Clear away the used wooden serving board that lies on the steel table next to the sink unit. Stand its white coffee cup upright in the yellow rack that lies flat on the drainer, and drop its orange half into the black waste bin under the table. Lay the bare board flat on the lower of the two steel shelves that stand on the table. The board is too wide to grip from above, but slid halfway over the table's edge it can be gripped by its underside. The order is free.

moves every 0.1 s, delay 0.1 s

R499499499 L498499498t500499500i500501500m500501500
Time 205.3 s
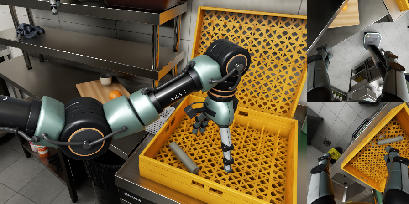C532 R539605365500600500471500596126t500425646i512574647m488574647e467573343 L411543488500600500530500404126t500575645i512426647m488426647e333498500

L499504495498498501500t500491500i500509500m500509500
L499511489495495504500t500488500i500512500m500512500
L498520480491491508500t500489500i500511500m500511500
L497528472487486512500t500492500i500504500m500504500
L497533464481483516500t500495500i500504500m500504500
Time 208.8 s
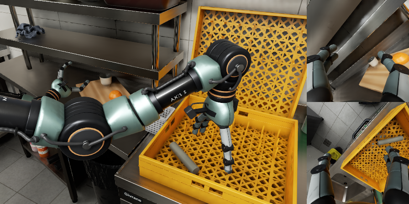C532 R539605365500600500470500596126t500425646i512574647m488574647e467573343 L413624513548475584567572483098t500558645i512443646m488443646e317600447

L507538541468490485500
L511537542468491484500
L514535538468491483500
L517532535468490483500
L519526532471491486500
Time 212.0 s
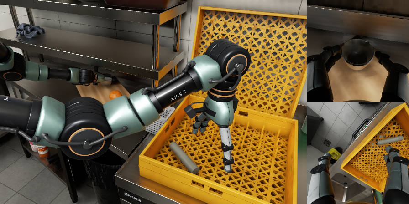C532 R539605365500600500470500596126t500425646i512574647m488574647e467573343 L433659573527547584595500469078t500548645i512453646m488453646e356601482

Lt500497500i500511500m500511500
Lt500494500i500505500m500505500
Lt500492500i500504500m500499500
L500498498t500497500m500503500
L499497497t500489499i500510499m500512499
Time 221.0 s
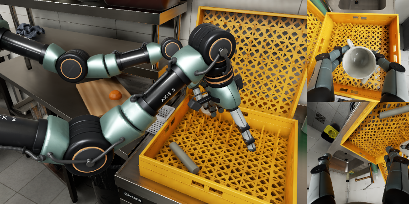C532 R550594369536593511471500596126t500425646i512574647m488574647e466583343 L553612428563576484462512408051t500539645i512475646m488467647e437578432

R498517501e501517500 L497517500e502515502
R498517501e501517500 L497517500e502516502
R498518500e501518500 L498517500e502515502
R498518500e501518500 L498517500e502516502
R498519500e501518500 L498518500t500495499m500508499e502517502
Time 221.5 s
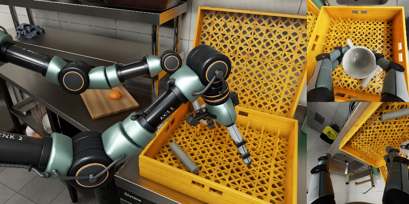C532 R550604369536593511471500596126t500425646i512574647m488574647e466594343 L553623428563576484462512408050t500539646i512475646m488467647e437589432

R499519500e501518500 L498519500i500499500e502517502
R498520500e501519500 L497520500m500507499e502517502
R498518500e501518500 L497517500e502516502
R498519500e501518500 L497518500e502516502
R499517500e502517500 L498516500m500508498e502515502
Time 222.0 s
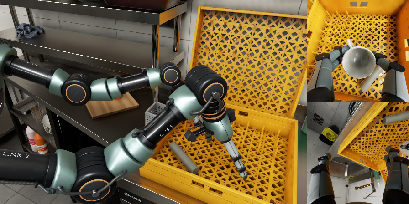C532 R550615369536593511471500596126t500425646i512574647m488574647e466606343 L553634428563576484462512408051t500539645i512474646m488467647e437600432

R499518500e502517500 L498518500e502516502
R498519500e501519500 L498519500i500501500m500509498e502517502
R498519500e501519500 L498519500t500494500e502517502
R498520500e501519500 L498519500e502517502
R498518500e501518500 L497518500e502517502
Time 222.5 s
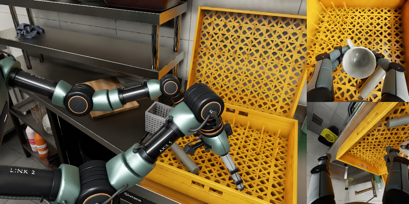C532 R550626369536593511471500596126t500425646i512574647m488574647e466616343 L553645428563576484462512408051t500539646i512475646m488467647e437611433

R499516500e502516500 L497515500e502516502
R499512500e503514501 L498511500t500494499m500508499e502514502
R498507500e503509500 L498506500e503509502
L498501500t500495499i500499500
Lm500508499
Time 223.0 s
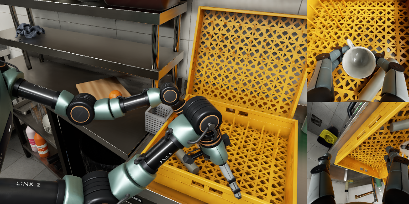C532 R550634369536593511471500596126t500425646i512574647m488574647e467625343 L553652428563576484462512408050t500539646i512475646m488467647e437620432

hold
hold
R499500501 Lm500509498
L498500501t500494499i500501500
L496500502500498502500
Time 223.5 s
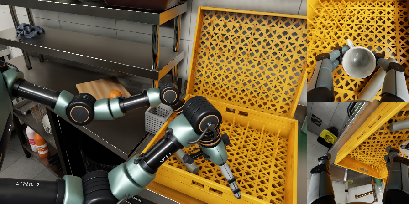C532 R550634369536593511471500596126t500425646i512574647m488574647e467625343 L553652428563576484462512408051t500539646i512474646m488467647e437620432

L494501504499496504500
L492503506499494505500m500508499
L490506509500492507500
L489507509499491508500
L490507508499492507500
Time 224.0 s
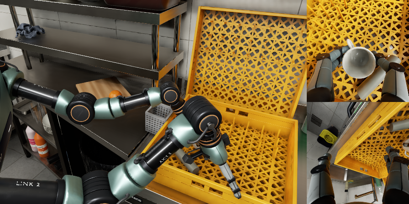C532 R550633369536593511471500596126t500425646i512574647m488574647e467625343 L550655431556582489471508405051t500539645i512475646m488467647e438620433

L492507506500494505500t500495500i500499500
L495507504500496504500m500508499
L497507501t500496500
L498506501
L499506500
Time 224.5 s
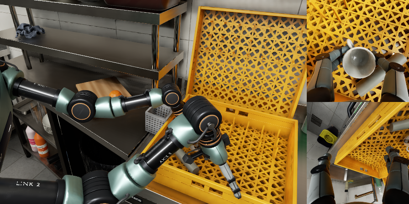C532 R550634369536593511471500596126t500425646i512574647m488574647e467625343 L548660433551586493478505403051t500539646i512474646m488467647e438618433

L500504500t500494499i500501500m500509498
L500502500
L500503499
L500502499m500508498
L499501500t500496500m500505499
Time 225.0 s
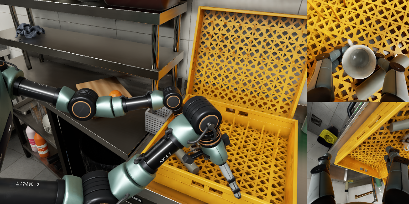C532 R550634369536593511471500596126t500425646i512574647m488574647e467625343 L549662433551586493478505403051t500539645i512475646m488467647e439616434

L498500500t500499500m500502500
Lt500501500i500499500m500499500
Lt500502500i500498500m500498500
Lt500502500i500497500m500498500
hold
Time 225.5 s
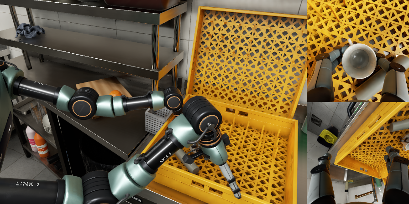C532 R550634369536593511471500596126t500425646i512574647m488574647e467625343 L549663433551586493478505403054t500541646i512474646m488465647e439615434

Lt500505500i500493500m500494500
Lt500504500i500487500m500493500
Lt500501500i500488501
Lt500498500
Lt500502500i500492500m500495500
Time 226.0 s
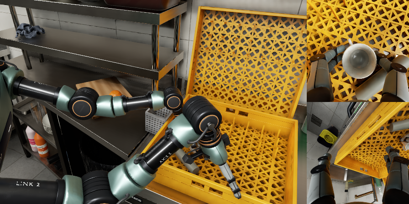C532 R550634369536593511471500596126t500425646i512574647m488574647e467625343 L549663433551586493478505403068t500545646i512461647m488459647e439615434

Lt500507500i500490500m500491500
hold
hold
hold
hold
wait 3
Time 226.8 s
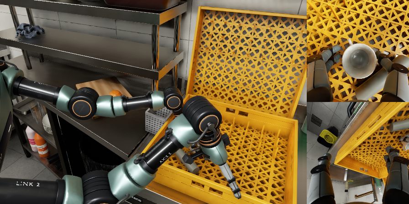C532 R550634369536593511471500596126t500425646i512574647m488574647e467625343 L549663433551586493478505403083t500551646i512450647m488450647e439615434

R499495500e501495499 L498495500e501493501
R499488500e501488499 L498488500e501487501
R498481500e501481500 L497481500e501481501
R498476500e501477500 L497476500e501477501
R498475500e502477500 L497475500e501477501
R498478500e502479500 L498478500e501478501
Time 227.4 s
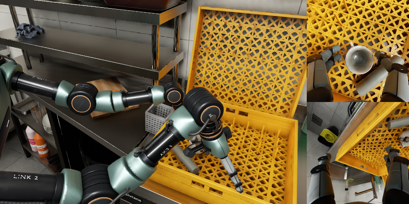C532 R550626369536593511471500596126t500425646i512574647m488574647e467619343 L549656433551586493478505403083t500551646i512450647m488450647e439609434

R499482500e501481500 L498482500e501479501
R499483500e500481499 L498483500e501479501
R499481500e500480500 L498480500e501478501
R498481500e500480500 L497480500e501478501
R498480500e501479500 L497480500e501478501
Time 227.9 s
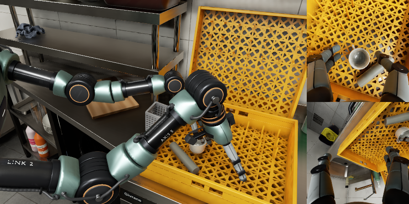C532 R550617369536593511471500596126t500425646i512574647m488574647e467609343 L550647433551586493478505403083t500551646i512450647m488450647e440600434

R498480500e501479500 L497480500e501478502
R499480500e501479500 L498480500e501478502
R499482500e501480500 L498481500e501478502
R499482500e500481500 L497482500e501478502
R498481500e500480500 L497481500e501478502
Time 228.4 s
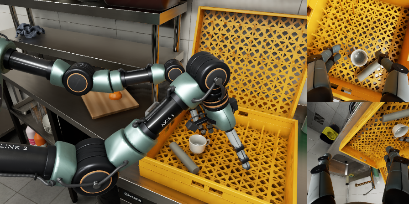C532 R550607369536593511471500596126t500425646i512574647m488574647e468599343 L549636433551586493478505403083t500551646i512450647m488450647e440589434

R498482500e500481500 L497482500e501478502
R498487501e499484499 L497487500e501478502
L497494501e501485502
L497498501
R499499500
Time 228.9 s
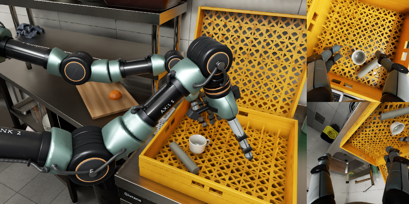C532 R550599369536593511471500596126t500425646i512574647m488574647e467591343 L549628433551586493478505403083t500551646i512450647m488450647e439581434

hold
hold
L492498503500500501500t500503500i500497500m500498500
L486499506499499502500t500509500i500491500m500491500
L480500512498498503500i500491500
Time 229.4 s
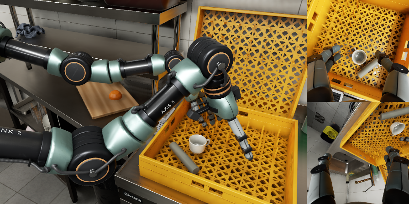C532 R550599369536593511471500596126t500425646i512574647m488574647e467591343 L549628433551586493478505403084t500551646i512450647m488450647e439582434

L475500516497498505500
L471499518497498505500
L467499520498498505500
L464500520498497505500
L462499520498497504500
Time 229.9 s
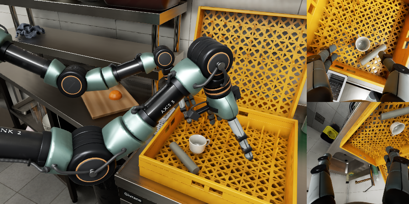C532 R550599369536593511471500596126t500425646i512574647m488574647e467591343 L535629442544589491482499402101t500559646i512441647m488441647e432595436

L461499520498496502500
L460500521499495502500
L459501522500495501500
L457502523500495500500
L455504525501494499500
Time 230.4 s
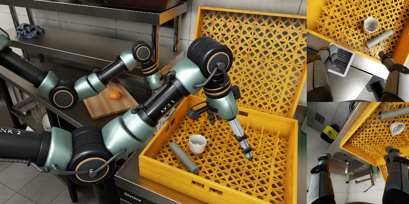C532 R550599369536593511471500596126t500425646i512574647m488574647e467591343 L514629454541591492490496401101t500560646i512441647m488441647e420611440

L453506526502493498500
L453508529503491497500
L454510531505490496500
L455513533506489495500
L455516535507488494500
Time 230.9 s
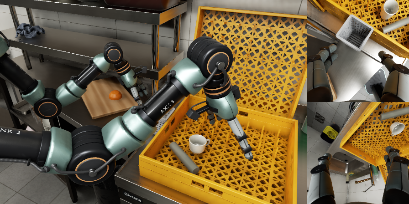C532 R550599369536593511471500596126t500425646i512574647m488574647e467591343 L492632467546589501503500400101t500560646i512441647m488441647e398625448

L458517536508487493500
L461517537508486493500
L461518539509485493500
L462518539509486492500
L463518539508487492500
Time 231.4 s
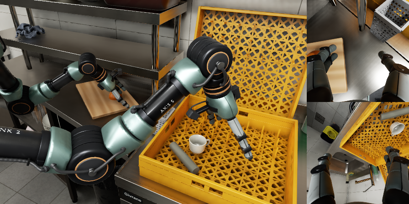C532 R550599369536593511471500596126t500425646i512574647m488574647e467590343 L467643490553580528530513406101t500560646i512441647m488441647e364628463

L463518539508487492500
L464518540507488492500
L466517540505490492500
R499499499 L471515538502492492500
L476514534499494493500
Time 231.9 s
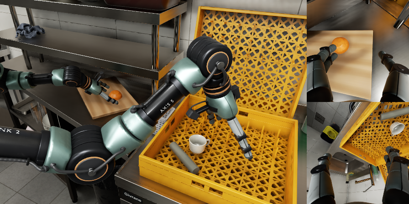C532 R550599369536593511471500596126t500425646i512574647m488574647e467590343 L448653513556566550553518417101t500560646i512441647m488441647e335612482

L482511527497495495500
L489506519497497496500
L494502509499498498500
L497499502
hold
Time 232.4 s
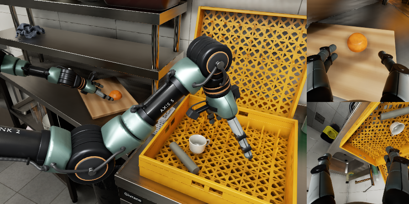C532 R550599369536593511471500596126t500425646i512574647m488574647e467590343 L440658527558563552560510421101t500560646i512441647m488441647e330598493

hold
hold
hold
L500499498
hold
hold
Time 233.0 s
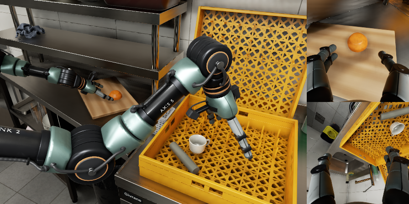C532 R550599369536593511471500596126t500425646i512574647m488574647e467590343 L440658526557563552561510421101t500560646i512441647m488441647e330598493

L500498499
hold
hold
L502501502
L505503505
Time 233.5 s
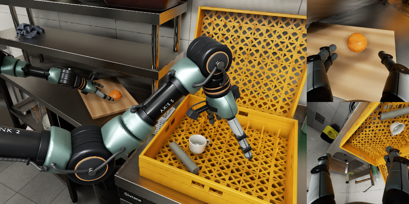C532 R550599369536593511471500596126t500425646i512574647m488574647e467590343 L440658526557563552561510421101t500560646i512441647m488441647e330599492

L509505509
L513507512
L515508514
L514508513
L511508511
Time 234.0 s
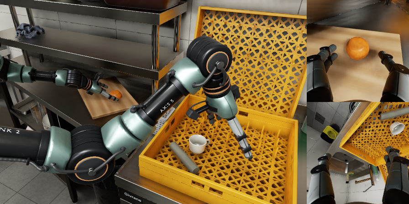C532 R550599369536593511471500596126t500425646i512574647m488574647e467590343 L446662532557563552561510421101t500560646i512441647m488441647e336607488

L509506508t500494500i500503500m500504500
L506503505t500487500i500511500m500512500
L503501502i500511500m500512500
L500501501i500511500m500512500
Lt500495500i500511500m500512500
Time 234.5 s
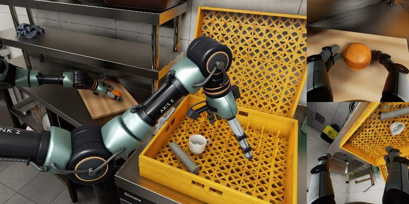C532 R550599369536593511471500596126t500425646i512574647m488574647e467590343 L451665536558563552560510421083t500551646i512450647m488451647e342612485

Lt500495500i500511500m500512500
Lt500493500i500510500m500499500
Lt500491500i500505500
Lt500502500i500501500m500501500
L497498499t500496500i500505499m500510499
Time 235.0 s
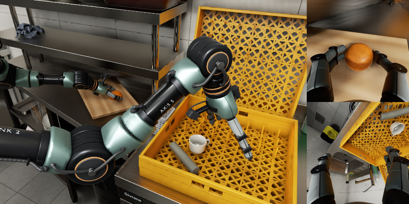C532 R550599369536593511471500596126t500425646i512574647m488574647e467590343 L451665537558563552560510421067t500546646i512463647m488460647e342613485

L497496499t500490499i500510498m500516498
L496492497t500484498i500512498m500516498
L493488494m500514498
L490486490t500483498i500509499m500517498
L490485490
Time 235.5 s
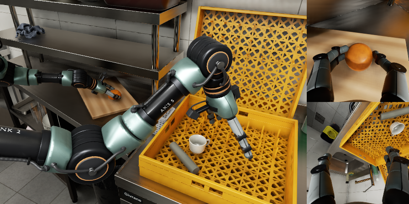C532 R550599369536593511471500596126t500425646i512574647m488574647e467590343 L449663536557563552561510421059t500542645i512470646m488462646e339610487

L491488491
L493492493
L496495496
Lt500486498i500507498m500516497
hold
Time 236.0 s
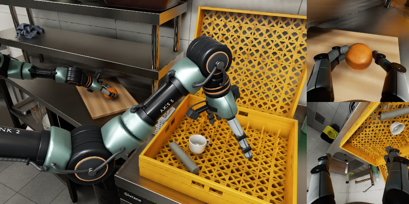C532 R550599369536593511471500596126t500425646i512574647m488574647e467590343 L446658532557563552561511421058t500542645i512471646m488463647e335604491

Li500506499m500515498
L499498497
L500497490502504499500
L501495482504508497500
L503494471506511496500
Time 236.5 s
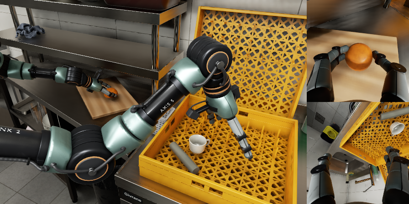C532 R550599369536593511471500596126t500425646i512574647m488574647e467590343 L446658531559562552559511420058t500542645i512471646m488463647e334604491

L504493460506515494500
L504494452505517493500
L502495449503517492500
L499496446501517491500
L495498446498516491500
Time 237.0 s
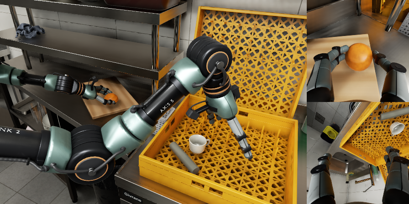C532 R550599369536593511471500596126t500425646i512574647m488574647e467590343 L448655509577550538537513408058t500542645i512471646m488463647e326605483

L492500447495515491500
L488501448494515491500
L484501450492514490500
L482502452491513490500
L481502460492510492500
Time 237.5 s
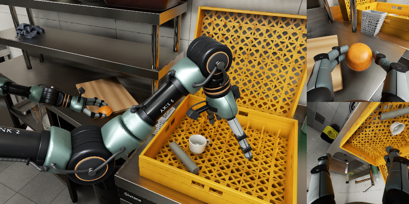C532 R550599369536593511471500596126t500425646i512574647m488574647e467590343 L444655480592537511511501401058t500542645i512471646m488463647e315607470

L481501471494507493500t500487499
L482502475494506493500m500515498
L477506473494505492500
L470511470495504492500m500514498
L466518473496502492500
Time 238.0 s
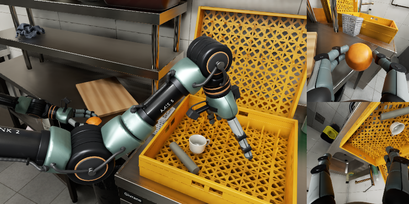C532 R550599369536593511471500596126t500425646i512574647m488574647e467590343 L434657461597523494497488401058t500542645i512471646m488463647e307606457

L466526479498500494500
L470535487499497497500
L476542496500494500500
L483545504502492501500
L488548509504491502500
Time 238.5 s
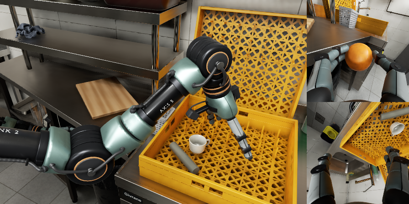C532 R550599369536593511471500596126t500425646i512574647m488574647e467590343 L417673452599514497500485401058t500542646i512471646m488463647e306608439

L494546513505490503500
L498543517506490504500
L502540522507490504500
L506536525508490503500
L510534528509489504500
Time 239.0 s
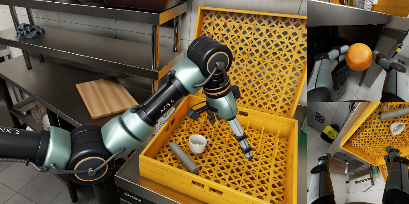C532 R550599369536593511471500596126t500425646i512574647m488574647e467590343 L415698461597518517518495402058t500542646i512471646m488463647e320620435

L512530530510488505500
L515526533509487505500
L518523535508486506500
L521518537505485505500
L523512539500484504500
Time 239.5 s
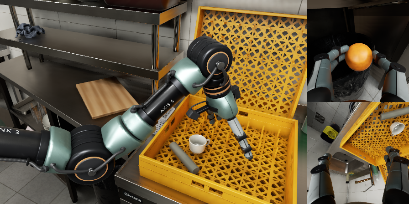C532 R550599369536593511471500596126t500425646i512574647m488574647e467590343 L422715479588520542540514409058t500542646i512471646m488463647e343631439

L524507537495484501500
L522503530490485498500
L518500521489488497500
L512497513491491496500
L506497507495495497500
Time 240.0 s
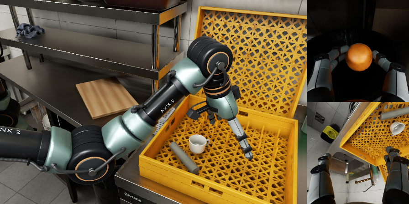C532 R550599369536593511471500596126t500425646i512574647m488574647e467590343 L433719497575526561561507421057t500542646i512471646m488463647e359633444

L502498502498498499500
L500499500
hold
Lt500489499i500504499m500513498
Lt500495499i500502499m500506499
Lt500501500i500499500m500499500
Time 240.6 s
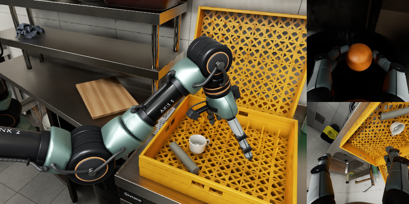C532 R550599369536593511471500596126t500425646i512574647m488574647e467590343 L436719499572528564566500425057t500542646i512471646m488463647e360633444

Lt500501500i500498500m500498500
Lt500502500i500497500m500497500
Lt500504500i500495500m500496500
Lt500512500i500480501m500489500
Lt500518500i500473501m500481500
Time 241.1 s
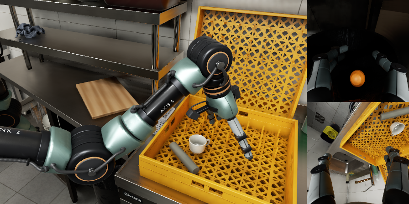C532 R550599369536593511471500596126t500425646i512574647m488574647e467590343 L436719499572527564566500425064t500545645i512468646m488460647e360633444

Lt500515500i500477500m500483499
Lt500507500
hold
hold
Li500499500
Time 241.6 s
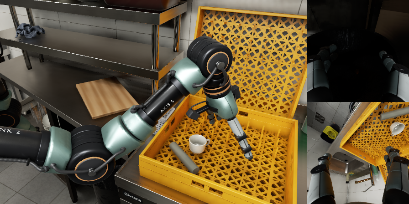C532 R550599369536593511471500596126t500425646i512574647m488574647e467590343 L436719499572528564566500425103t500562646i512442647m488441647e360633444

hold
hold
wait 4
L500499500
hold
L499499500
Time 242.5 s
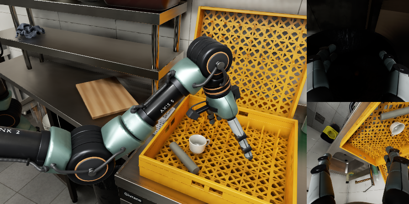C532 R550599369536593511471500596126t500425646i512574647m488574647e467590343 L436719500572527564566500425104t500562646i512440647m488440646e360633444

hold
Li500499500
L495499496t500502500i500497500m500497500
L488500490501499499500
L479498481501499497500t500502500
L471495473502498496500
L465488469503497494500
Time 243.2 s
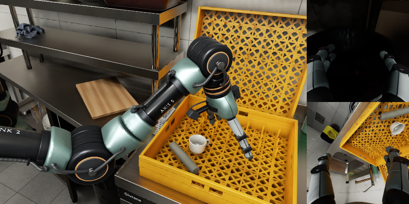C532 R550599369536593511471500596126t500425646i512574647m488574647e467590343 L431719496572526565567500426109t500564646i512438647m488438646e357633441

L464481468505497492500
L464473469507496490500
L467464473508495489500
L471458477509494488500
L475454482509494487500
